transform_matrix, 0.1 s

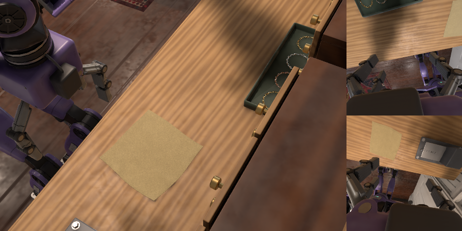R 560 -188 1130, 0 0 -100, 0 -100 0, 128. L 563 286 1102, 0 0 -100, 0 -100 0, 128. Camera 939 -397 1670, -36 46 -82, 85 53 -7
right matrix: 1.000 -0.001 0.000 0.560 -0.001 -1.000 0.001 -0.188 0.000 -0.001 -1.000 1.130; gripper: 0.128
left matrix: 1.000 0.001 0.000 0.563 0.001 -1.000 0.000 0.286 0.000 0.000 -1.000 1.102; gripper: 0.128

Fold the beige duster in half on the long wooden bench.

right gripper: 0.088
